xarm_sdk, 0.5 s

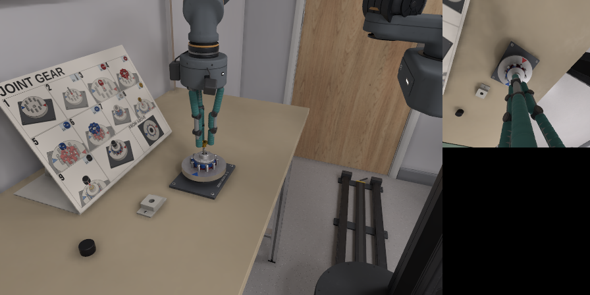R 570 261 112, 0 1 -100, -26 -97 -1, 18. Base. Camera 298 858 464, 31 -81 -50, -93 -37 2
arm.set_servo_cartesian([569.6, 260.8, 111.5, -179.6, 0.1, -14.9])
arm.set_gripper_position(123)
base.move(0.0, 0.0, 0.0)

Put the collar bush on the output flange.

arm.set_servo_cartesian([568.4, 261.4, 105.5, -179.7, 0.1, -14.9])
arm.set_gripper_position(103)
base.move(0.0, 0.1, 0.0)
